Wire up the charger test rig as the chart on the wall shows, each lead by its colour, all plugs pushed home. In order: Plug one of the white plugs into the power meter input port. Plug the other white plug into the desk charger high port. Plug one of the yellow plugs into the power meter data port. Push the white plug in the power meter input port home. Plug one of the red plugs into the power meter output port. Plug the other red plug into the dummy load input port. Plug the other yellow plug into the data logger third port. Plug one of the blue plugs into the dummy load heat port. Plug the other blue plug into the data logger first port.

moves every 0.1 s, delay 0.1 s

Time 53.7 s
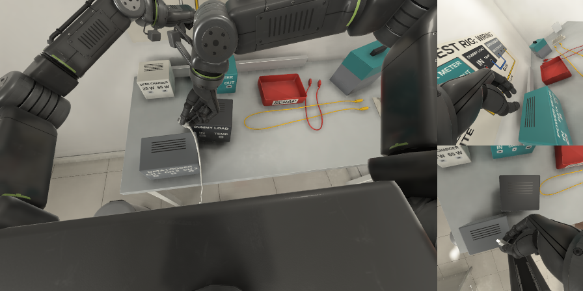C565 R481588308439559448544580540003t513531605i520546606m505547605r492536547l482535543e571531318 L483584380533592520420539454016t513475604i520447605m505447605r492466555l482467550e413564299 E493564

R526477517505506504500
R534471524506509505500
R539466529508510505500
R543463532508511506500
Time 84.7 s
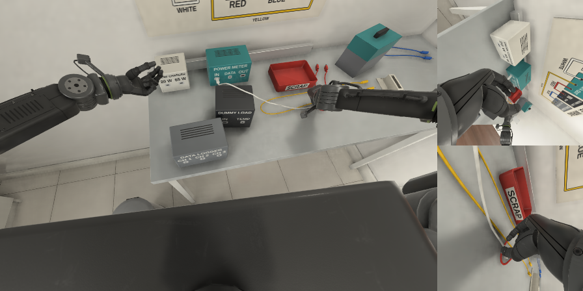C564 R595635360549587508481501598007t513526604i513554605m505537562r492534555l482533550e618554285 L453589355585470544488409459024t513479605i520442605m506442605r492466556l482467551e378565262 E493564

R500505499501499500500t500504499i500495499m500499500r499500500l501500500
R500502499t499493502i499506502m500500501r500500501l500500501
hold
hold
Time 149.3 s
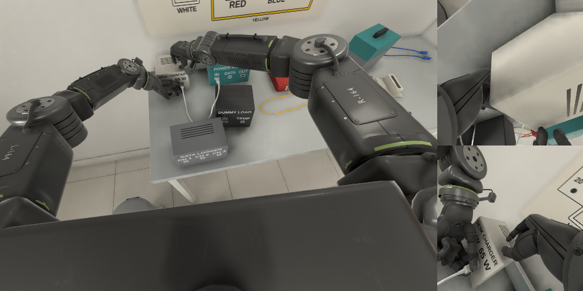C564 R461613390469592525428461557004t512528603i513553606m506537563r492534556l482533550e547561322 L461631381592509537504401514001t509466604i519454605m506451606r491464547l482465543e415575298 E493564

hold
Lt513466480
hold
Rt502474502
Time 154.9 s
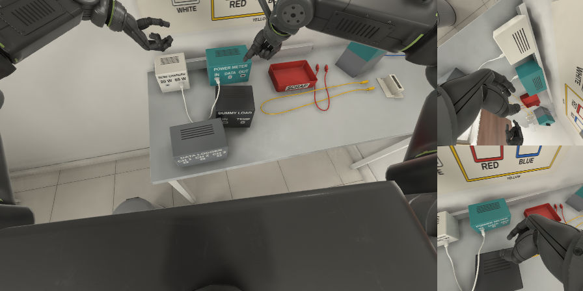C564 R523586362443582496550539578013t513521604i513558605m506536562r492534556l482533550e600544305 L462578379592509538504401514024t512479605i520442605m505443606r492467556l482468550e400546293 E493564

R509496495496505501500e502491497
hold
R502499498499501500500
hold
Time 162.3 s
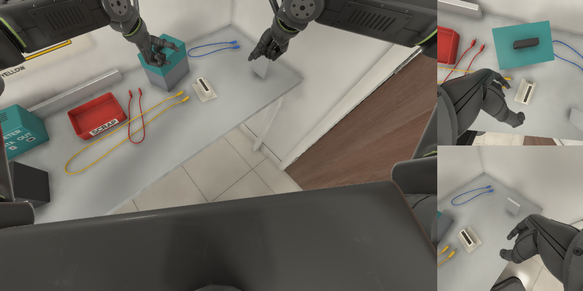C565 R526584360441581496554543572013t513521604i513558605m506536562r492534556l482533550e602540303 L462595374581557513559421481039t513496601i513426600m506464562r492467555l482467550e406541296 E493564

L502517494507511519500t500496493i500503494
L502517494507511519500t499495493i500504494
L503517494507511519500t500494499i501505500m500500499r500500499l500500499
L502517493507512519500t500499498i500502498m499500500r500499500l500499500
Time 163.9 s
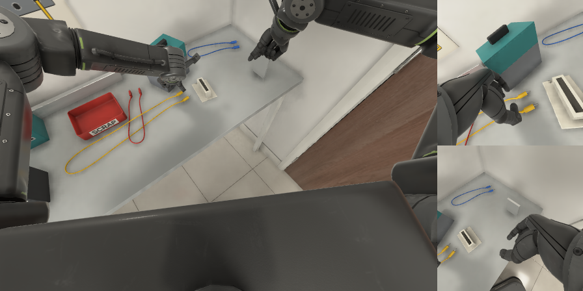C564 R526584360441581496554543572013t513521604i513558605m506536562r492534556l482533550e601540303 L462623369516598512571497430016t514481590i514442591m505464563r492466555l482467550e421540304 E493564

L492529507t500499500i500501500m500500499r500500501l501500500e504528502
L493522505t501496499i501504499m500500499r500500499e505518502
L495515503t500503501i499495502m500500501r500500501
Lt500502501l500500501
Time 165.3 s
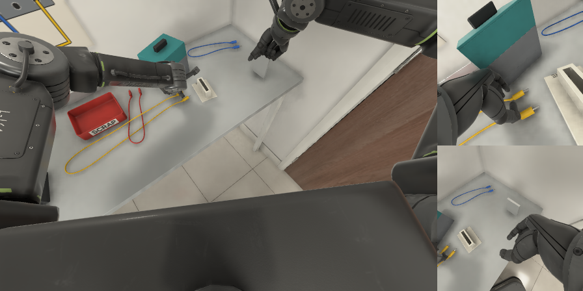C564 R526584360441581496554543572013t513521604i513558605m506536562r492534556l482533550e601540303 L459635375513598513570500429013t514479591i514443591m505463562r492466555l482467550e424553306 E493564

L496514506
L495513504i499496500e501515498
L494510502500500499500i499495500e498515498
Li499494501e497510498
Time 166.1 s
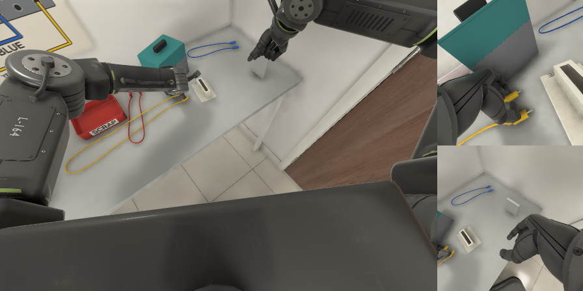C564 R525585361441581496554543572013t513521604i513558605m506536562r492534556l482533550e600540304 L458640377513598514570501428012t514479590i515445591m505463562r492466555l482467550e424559306 E493564

hold
Li499492500
L495503501i499492500
L496502501
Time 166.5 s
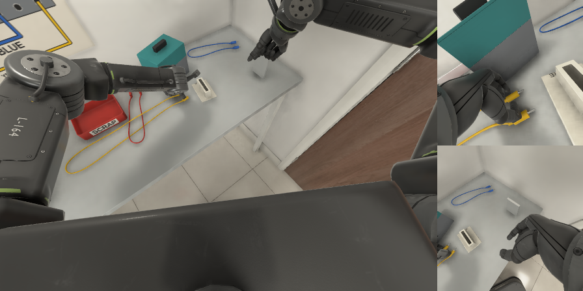C564 R525585361441581496554543572013t513521604i513558605m506536562r492534556l482533550e601540304 L458640377514598513570500428014t515479590i514442591m505463562r492466555l482467550e424559306 E493564

L496501501t498501500i499493501
Lt499498500i500496501
Lt499495500i500503500
Lt500495500i501505500
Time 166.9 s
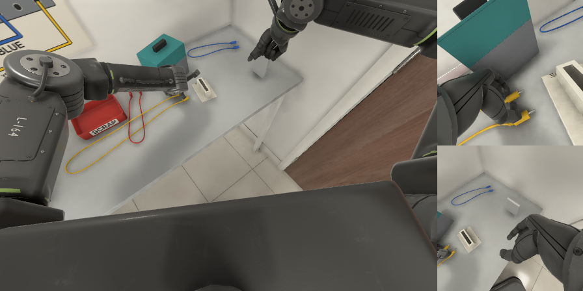C564 R525584361441581496554543572013t513521604i513558605m506536562r492534556l482533550e601540304 L458640377514598513570500429014t515479591i514441592m505463562r492466555l482467550e424558306 E493564

L497500500i501505500
Li501505500
Li500505500
Lt499499500i500505500
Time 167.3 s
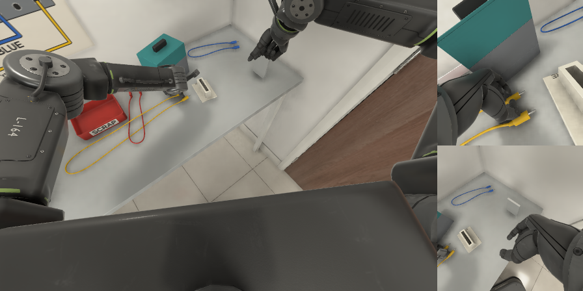C565 R526585360441581495554543572013t513521604i513558605m506536562r492534556l482533550e602540303 L458640377513598513570500429006t515475590i515448592m505463562r492466555l482467550e425558305 E493564

Lt500497500i501505500
Lt500497500i501505500
Lt500497500i500505500
L499500499t500500499i500501499
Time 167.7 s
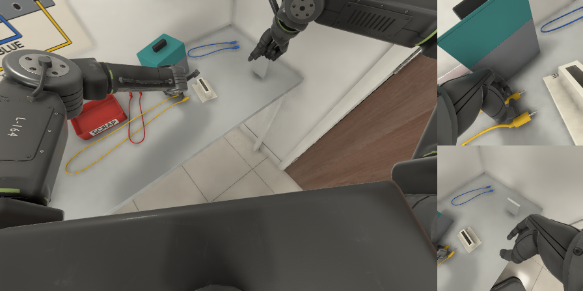C564 R526584360441581496554543572013t513521604i513558605m506536562r492534556l482533550e602540303 L458640377513598513570500429002t515473591i516453592m505463562r492466555l482467550e425558305 E493564

Lt501495497i501505496m500500499r500500499l500500499
Lt501491495i502508494m500500497r500500497l500500498
Lt501489495i502509494
L499501499i502510494m500500497l501500498
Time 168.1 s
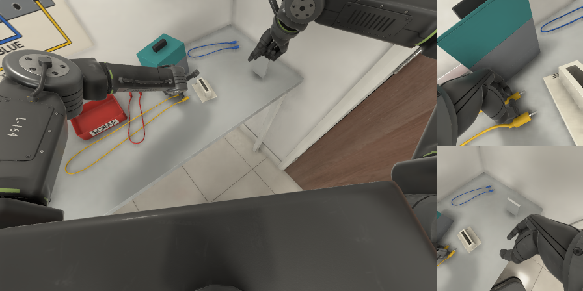C565 R526584360441581496554543572013t513521604i513558605m506536562r492534556l482533550e602540303 L458640377513598513570500429002t515473591i516453592m505463561r492466554l482467549e425558305 E493564

Lt501489495m500500497r500500498l501499498
L500502499r500500498
L500502498m500500497r500500498l500500498
L500501498
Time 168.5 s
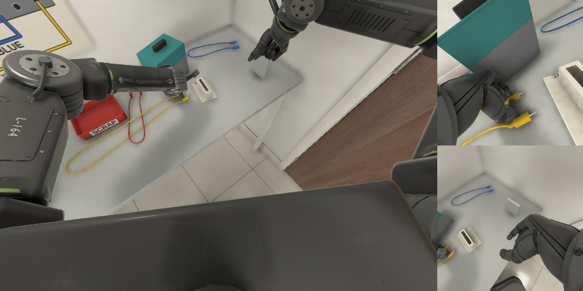C564 R526584360441581496554543572013t513521604i513558605m506536562r492534556l482533550e601540303 L458640377513598513570500429002t514473591i515453592m505463557r492466551l483466547e425558305 E493564

Lm500500498r500500498l500500498
hold
Lm500499498r500499498l500499498
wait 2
R498500500500498500500 L500495498t502487493i502512493r499499499l500499499
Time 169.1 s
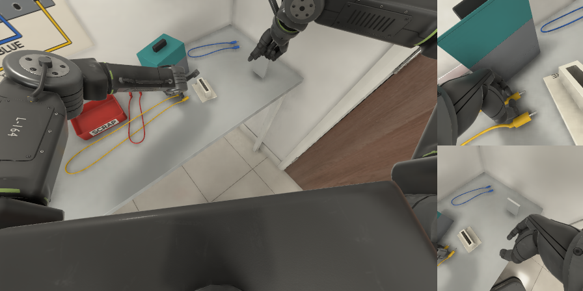C564 R526585360441581496554543572013t513521604i513558605m506536562r492534556l482533550e601540303 L458640377513598513570500429003t514473591i516453592m505462553r492466548l482466544e425558305 E493564

R497500501501496500500 L501487497t502485492i502513492
R493500504502491501500 L503475492i502513492
R489500506503487501500 L505464486i502514492r500499499
R485500507503482501500 L505458483499498499500t503485492i502514491e488472498
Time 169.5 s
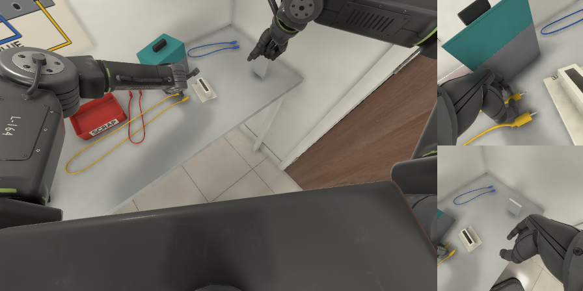C565 R525585361441581494551543575013t513521604i513558605m506536562r492534556l482533550e601540303 L458637376513598513570500429002t514473591i517453592m505462553r491465547l482465543e423556305 E493564

R483500508503479502500 L505456483499495498500
R482501508504477502500 L503461487498490495500t502489495i502510494
R500499499500501500500 L499501500500500500500
L498514504
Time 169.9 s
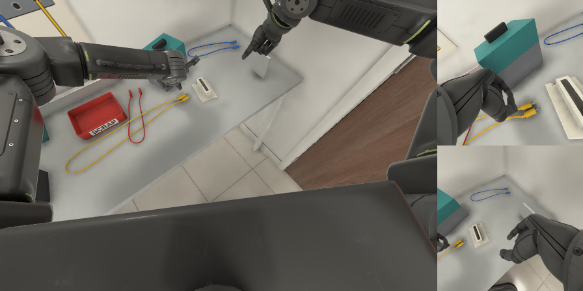C564 R520585364443580483531541586013t513521604i513558605m506536562r492534556l482533550e599542306 L460622371515598514573498432000t514467589i517459590m505462553r492464547l482465543e419547304 E493564

Lt502487494i502511493
Lt502487493
hold
Lt502487492
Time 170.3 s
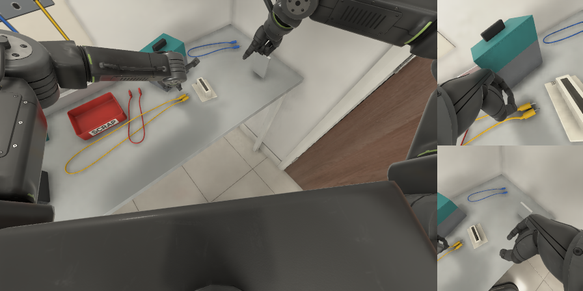C565 R521585363442580486538542582013t513521604i513558605m506536562r492534556l482533550e599541305 L460626372514598513572499430000t514467590i517459591m505462553r492464547l482465543e419549304 E493564

L499500499t502489493i502509493m500500501r500500501l500500501
L498501499t501493497i500503497m500501505r500501503l501501503
L497503499500501500500t501503500i499493500r500502507l501502506
L496506499500502500500t500500501i499494501m500501507r500501504l500501503
L495509499t500505501i499493501m500500505
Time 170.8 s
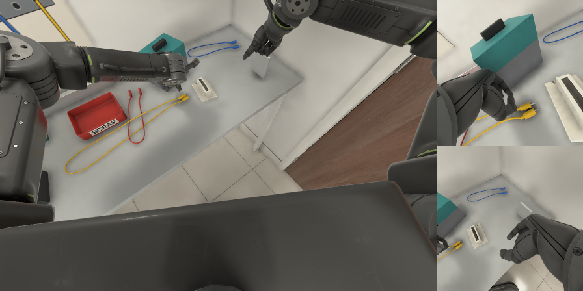C565 R521585363442580486538542582013t513521604i513558605m506536562r492534556l482533550e599541305 L459627372514598513571499430000t514466590i516457591m505463557r492465550l482466546e419550304 E493564

L494511500500502500500i499495501m500500504r500500502l500500501
L493512500501503501500t500507500i499494500e502505501
L493513501501503501500
L493511500501503501500t500505500i499496500r500500502l500500501
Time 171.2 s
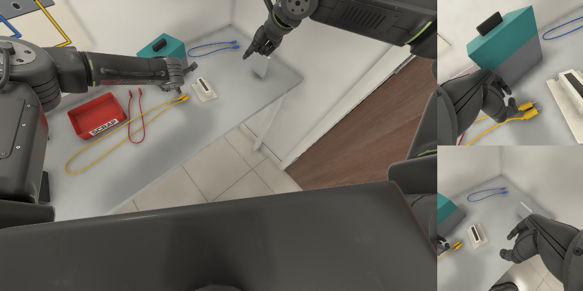C565 R521585363442580486538542582013t513521604i513558605m506536562r492534556l482533550e599541305 L458630373514598513569500428002t514471591i515449592m505464562r492466554l482467548e419552303 E493564

L494510500500502500500t500504500i500497500l500500501
L496507500500502500500t500505500i500495500l500500501
L497505500t499510501i499490500
L498502500t499510500i498489500
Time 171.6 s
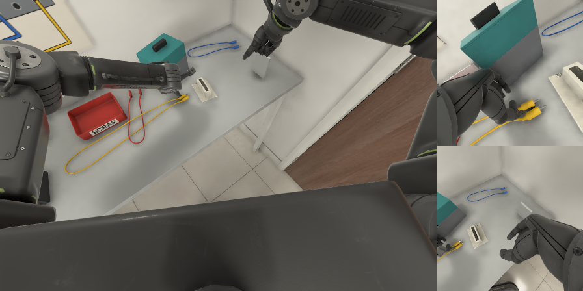C565 R521585363442580486538542582013t513521604i513558605m506536562r492534556l482533550e599542305 L456634373514598513567500426012t514478591i515444592m505464562r492466555l482467549e419553303 E493564

Lt499508500i498489500l501500501
R499500499 Li498490499
Li499490499
Li499491499
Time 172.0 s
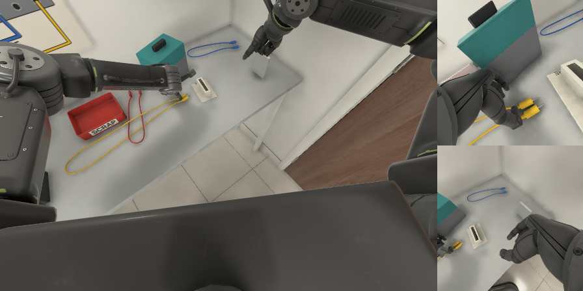C564 R521585363442580486538542582013t513521604i513558605m506536562r492534556l482533550e599542305 L456635373513598513567501425024t513487591i513437592m505464562r492466556l482467550e418554304 E493564

Li499492499
Li499493499
hold
hold
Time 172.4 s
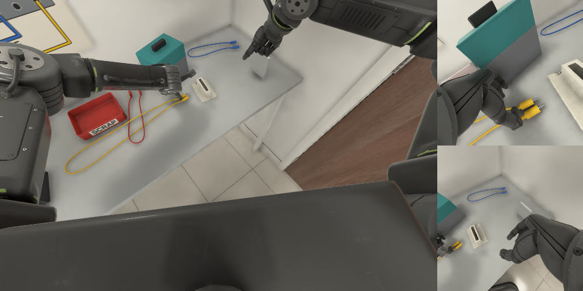C564 R521585363442580486538542582013t513521604i513558605m506536562r492534556l482533550e599542305 L456635373513598513567501425027t513488591i513432591m505464562r492466556l483467550e418554304 E493564

L498498498
L500497495t500501500i499494499
L504496490
L508494484t499502500i499495499
L513495480t500503500i500499500
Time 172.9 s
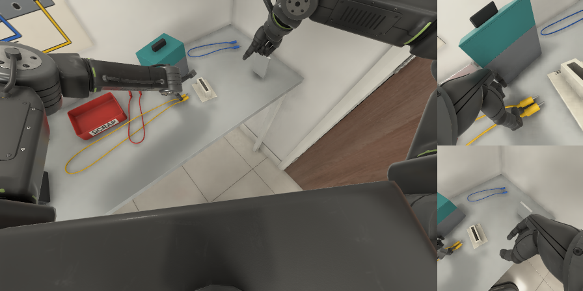C565 R521585363442580486538542582013t513521604i513558605m506536562r492534556l482533550e599542305 L457635371514598513567501426031t513489591i512427590m505464562r492466556l483467550e418554303 E493564

L516497479t500502500i500503501
L516499480t500503502i500502503
L514500482t500502501i500503502e505499502
L511500486t501502502i500500503
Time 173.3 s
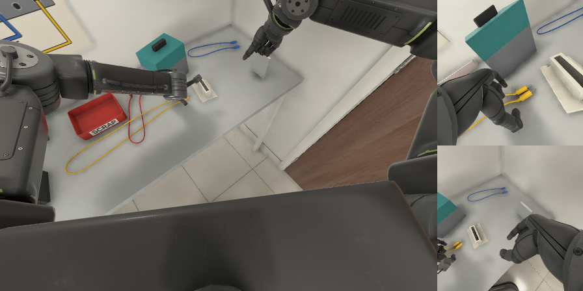C564 R521585363442580486538542582013t513521604i513558605m506536562r492534556l482533550e599542305 L462634365514598513567501426033t513492592i512428592m505464562r492466556l483467550e418553303 E493564

L508499490t500501501
hold
hold
hold
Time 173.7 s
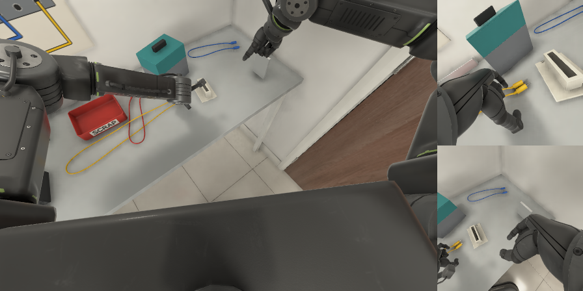C564 R521585363442580486538542582013t513521604i513558605m506536562r492534556l482533550e599542305 L465634362514598513567501426035t513493593i512428594m505464562r492466556l483467550e419553304 E493564

L501500498t499501501i500499500
L502500497t500503503i500498502
L503502495t500507508i500493508
L504502495t500504505i500498503
L503503495t500504505i500495506
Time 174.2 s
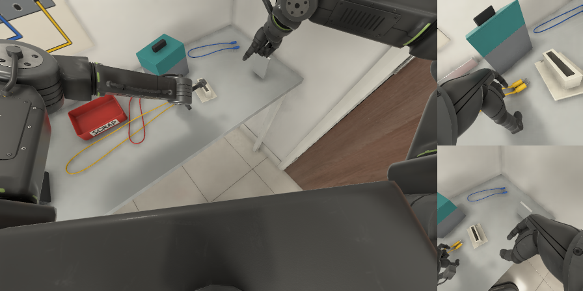C565 R521585363442580486538542582013t513521604i513558605m506536562r492534556l482533550e599542305 L466635361514598513567501426042t513498599i512422600m505464562r492466556l483467550e419553304 E493564

L503502495t500504504i500497504
hold
hold
Lt500500501
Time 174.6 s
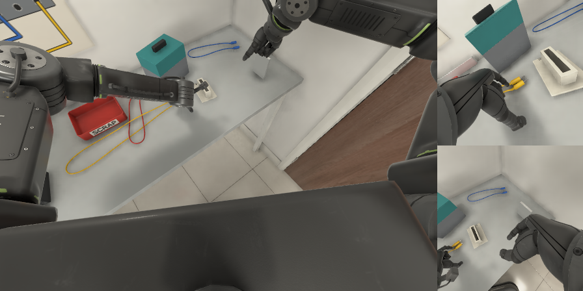C565 R521585363442580486538542582013t513521604i513558605m506536562r492534556l482533550e599542305 L467636360514598513567500426049t513502603i512419604m505464562r492466556l483467550e420554304 E493564

hold
hold
L501500501
L502502503
L502505503
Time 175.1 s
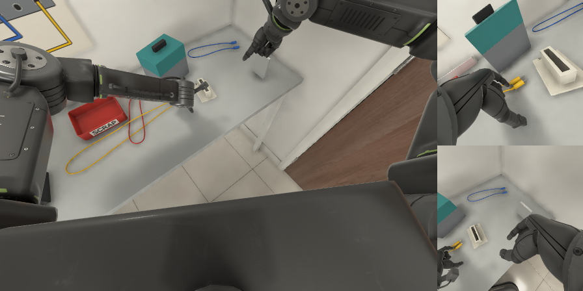C564 R521585363442580486538542582013t513521604i513558605m506536562r492534556l482533550e599542305 L467636360514598513567500426048t512502604i512419604m505464562r492466556l483467550e420554304 E493564

L502507500
L504505495
L506503489
L509501485
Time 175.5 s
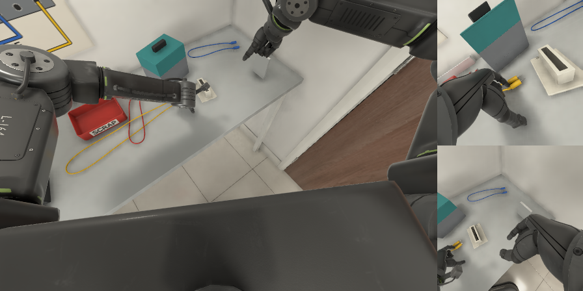C565 R521585363442580486538542582013t513521604i513558605m506536562r492534556l482533550e599542305 L468638361514598513567500426048t512502604i512419604m505464562r492466556l483467550e421556304 E493564

L511500484e505499502
L510495486
L507489491t500499498i500502497
L501485497500501500500t500496498i500503499
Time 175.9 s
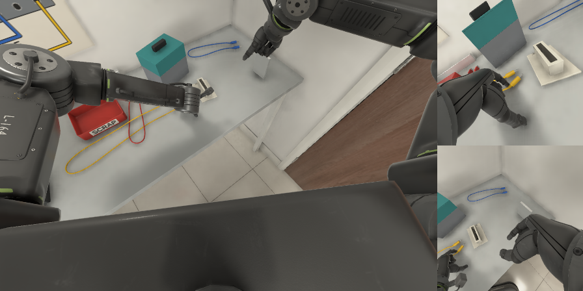C564 R521585363442580486538542582013t513521604i513558605m506536562r492534556l482533550e599542305 L471637356514598513567500426048t512502604i512419604m505464562r492466556l483467550e422555305 E493564

L495485503t501491501i501508501m500500499r500500499l500500499
L488490510500503499500t500499498i500503495m499500500r500501500l500501500
L483495517500503499500t500496492i500505490
L480500522500504499500t500493487i501507488m500500501
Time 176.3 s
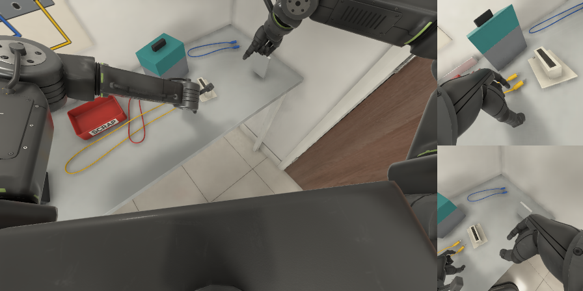C564 R521585363442580486538542582013t513521604i513558605m506536562r492534556l482533550e599542305 L470633357514598513566500425039t513496603i513426603m505464562r492466555l482467550e421552304 E493564

L479501525501504499500t500491490i501509493e493498497
L480501524501504499500t500491494i501510497r500499500
L482500521501504500500t501490498i500505499
L486500515501503500500t501495499i501505500
